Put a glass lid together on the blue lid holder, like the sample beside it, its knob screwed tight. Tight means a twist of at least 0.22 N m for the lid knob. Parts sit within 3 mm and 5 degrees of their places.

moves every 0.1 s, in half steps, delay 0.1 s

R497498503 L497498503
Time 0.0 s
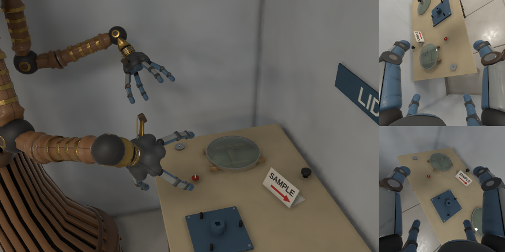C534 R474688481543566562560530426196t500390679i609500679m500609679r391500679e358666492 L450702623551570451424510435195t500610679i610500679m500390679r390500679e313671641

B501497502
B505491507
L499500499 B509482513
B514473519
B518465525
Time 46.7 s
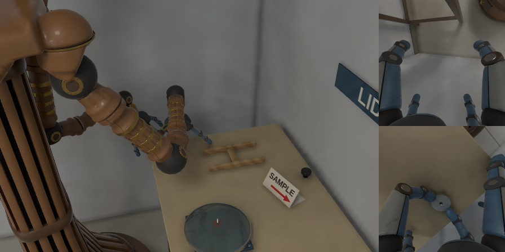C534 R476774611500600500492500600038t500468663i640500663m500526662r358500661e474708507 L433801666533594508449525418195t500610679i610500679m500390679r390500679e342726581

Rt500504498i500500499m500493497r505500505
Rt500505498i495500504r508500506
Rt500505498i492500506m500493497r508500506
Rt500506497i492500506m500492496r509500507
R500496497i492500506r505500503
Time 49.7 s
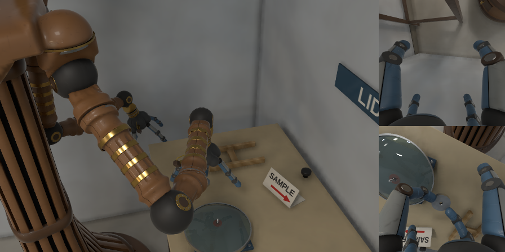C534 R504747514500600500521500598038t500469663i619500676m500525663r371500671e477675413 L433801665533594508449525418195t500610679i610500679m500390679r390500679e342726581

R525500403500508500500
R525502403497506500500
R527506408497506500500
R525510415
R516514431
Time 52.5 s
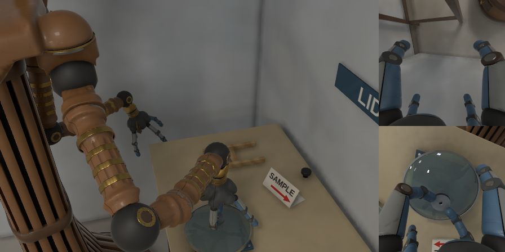C534 R513757484500600501527499596038t500468663i616500677m500525663r371500671e461664396 L433801665533594508449525418195t500610679i610500679m500390679r390500679e342726581

R497508500
R499508501
R499508501
R497506500
R497504500
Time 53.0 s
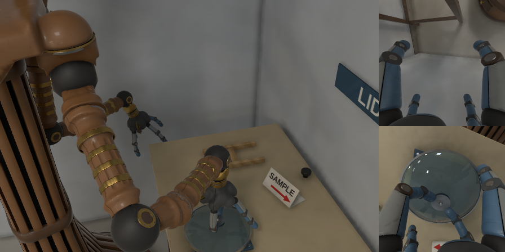C534 R513760484500600500527499596038t500468663i616500677m500525663r371500671e461665396 L433801665533594508449525418195t500610679i610500679m500390679r390500679e342726581

hold
R497498500
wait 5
Rt500504498m500493496
R499498501t500501499m500498498
Rt500499500m500501500
Rt500498500m500502500
Rt500498500m500503500
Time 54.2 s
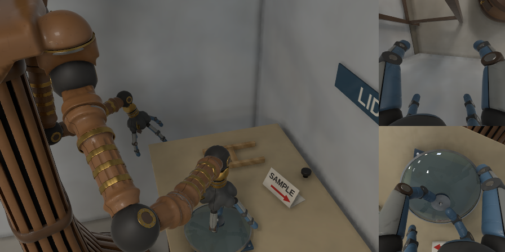C534 R513760484500600500527500596038t500468663i616500677m500525662r371500671e461665396 L433801665533594508449525418195t500610679i610500679m500390679r390500679e342726581

Rt500496503i510500495m500509501r494500496
Rt500497504i517500491m500508502r493500495
Rt500500501i519500489r487500490
Ri516500489m500503501
Ri512500491r491500493
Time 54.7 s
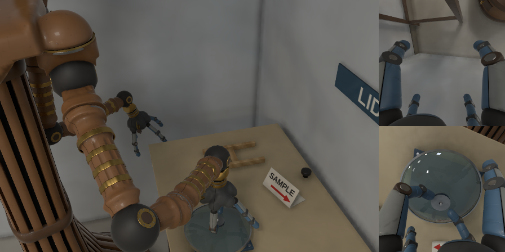C534 R513760484500600501527499596050t500464666i630500670m500533664r366500667e461665396 L433801665533594508449525418195t500610679i610500679m500390679r390500679e342726581

Ri511500491r492500493
Rr495500496
R497496500i505500496r496500496
R497494500
R497492500r498500498
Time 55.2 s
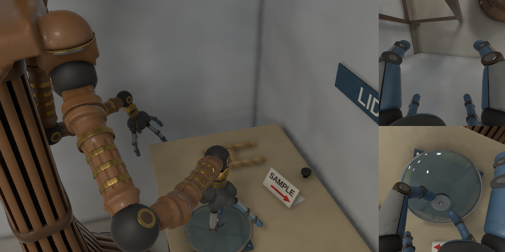C534 R513759484500600501527499596050t500465665i646500658m500535664r356500659e461665396 L433801665533594508449525418195t500610679i610500679m500390679r390500679e342726581

R499486501r496500496
R499478501r497500497
R499466501500492500500r496500496
R500460503500484500500
R509462510500478500500
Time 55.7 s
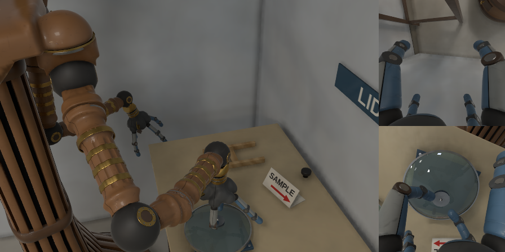C534 R513753484500600501523499597050t500465665i646500658m500535664r358500661e463661395 L433801665533594508449525418195t500610679i610500679m500390679r390500679e342726581

R518470516499476501500
R519484518499482501500
R516494515500488500500
R508498509
R500498503
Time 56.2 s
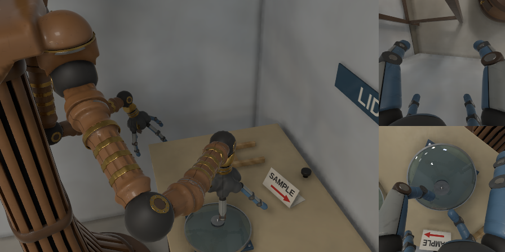C534 R518748488500600500506500600050t500465665i646500658m500535664r357500661e471657397 L433801665533594508449525418195t500610679i610500679m500390679r390500679e342726581

hold
hold
R497498500t500499500m500501500r497500497
Rt500491507i495500504m500509507r502500501
Rt500472515i484500512m500532516r513500509
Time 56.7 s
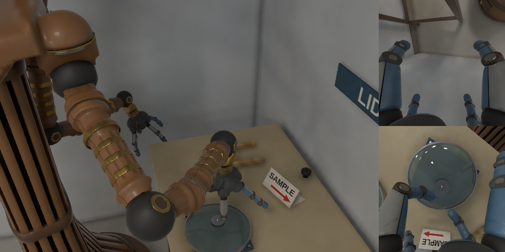C534 R518748487500600500506500600051t500465665i646500658m500535664r358500661e470657397 L433801665533594508449525418195t500610679i610500679m500390679r390500679e342726581

Rt500444516i472500517m500552516r524500514
Rt500438508i470500517m500563508r522500512
Ri478500511m500546500r517500507
Rt500477496m500527496r510500503
hold
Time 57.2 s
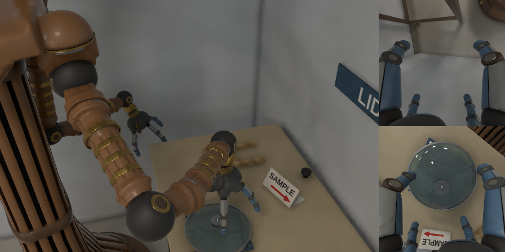C534 R518748487500600500506500600189t500396681i613500678m500604681r386500678e470657397 L433801665533594508449525418195t500610679i610500679m500390679r390500679e342726581

hold
Rt500498500
R505494506t500513500i494500500m500494500r506500500
R519484518499498499500t500513500i488500500m500488500r511500500
R537472531500492497500i489500500m500488500r512500500
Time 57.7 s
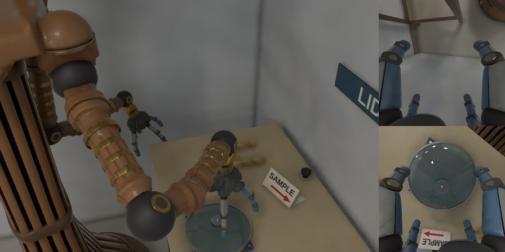C534 R520748488500600500506500600189t500397680i607500679m500606679r394500679e473657399 L433801665533594508449525418195t500610679i610500679m500390679r390500679e342726581

R555458545502484493500t500506500i489500500m500488500r511500500
R564450552503478489500t500505500i489500500m500488500r511500500
R567448555503472486500i489500500m500488500r511500500
R568450557504468483500t500505500i489500500m500488500r511500500
R570452558502468482500t500506500i489500500m500488500r511500500
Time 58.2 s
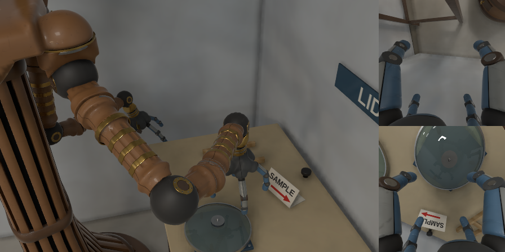C534 R537736502508600503486498599159t500408679i589500679m500586679r412500679e488650407 L433801665533594508449525418195t500610679i610500679m500390679r390500679e342726581

R573458558501468480500t500508500i489500500m500488500r511500500e552470539
R574468560501468480500t500508500i489500500m500488500r511500500e552472545
R575480561501468480500t500509500i489500500m500488500r511500500e548478546
R579490563501468480500t500509500i489500500m500488500r512500500
R579502563498470480500t500509500i488500500m500488500r512500500
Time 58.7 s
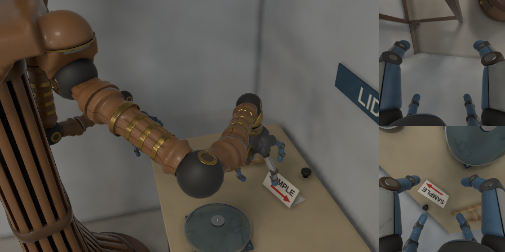C534 R559728519523597508456503590130t500420679i573500679m500569679r428500679e502643420 L433801665533594508449525418195t500610679i610500679m500390679r390500679e342726581

R575516561497470479500t500509500i488500500m500488500r512500500
R574528560497470479500t500509500i488500500m500488500r512500500
R573538558497470479500t500511500i487500500m500488500r512500500e530514559
R570544555495470477500t500512500i487500500m500488500r513500500e529514561
R568548554492470477500t500512500i487500500m500488500r513500500e526518563
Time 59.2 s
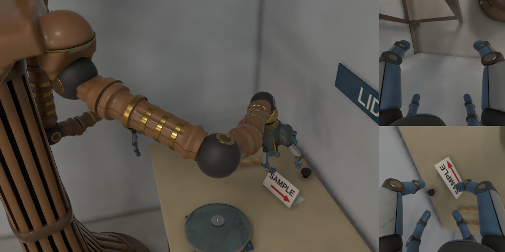C534 R579733534535593513435515574101t500433679i557500679m500553679r444500679e510645434 L433801665533594508449525418195t500610679i610500679m500390679r390500679e342726581

R566550554494474479500t500513500i487500500m500488500r513500500e523526569
R563548551495482483500t500513500i488500500m500495500r512500500e520526572
R555540542498488489500t500513500i494500500m500494500r506500500e516522564
R540530531499494493500t500513500i495500500r505500500
R521518516t500504499i493500498m500493498r507500498
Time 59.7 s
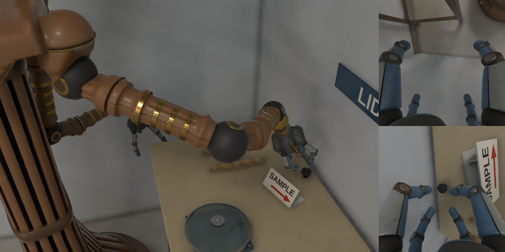C534 R598746549545588516424529558068t500453679i540500679m500540679r461500679e517649452 L433801665533594508449525418195t500610679i610500679m500390679r390500679e342726581

R505506506t500512495i479500492m500480492r520500492
Rt500504500i499500500m499500500r500500499
Rt500509498i492500497m500492497r508500497
Rt500496503i511500504m500510504r489500504
R501504501499500501500t500498501i507500502
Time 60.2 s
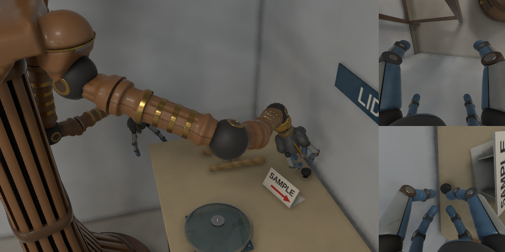C534 R602749551547587516424530557044t500466677i529500676m500529676r471500676e518651456 L433801665533594508449525418195t500610679i610500679m500390679r390500679e342726581

R510512505497500506500r492500503
R518524508494500514500
R522534509489500521500
R522540509488500525500
R515540508488502525500
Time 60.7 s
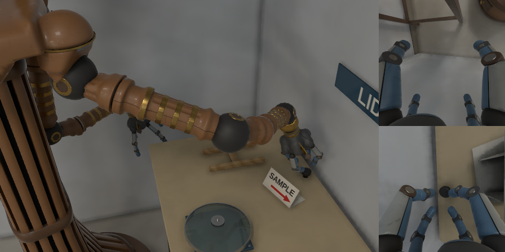C534 R606756553535593511420524555054t500463679i536500679m500536679r464500679e521652472 L433801665533594508449525418195t500610679i610500679m500390679r390500679e342726581

R507538505491502519500
R500534503494500511500
R496528498496500504500
R496522498
R497512500
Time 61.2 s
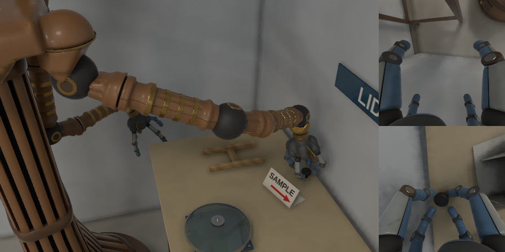C534 R607767553522597505418516555054t500463679i536500679m500536679r464500679e520657486 L433801665533594508449525418195t500610679i610500679m500390679r390500679e341726581

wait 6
R497496500
hold
hold
hold
Rt500505500i495500500m500495500r505500500
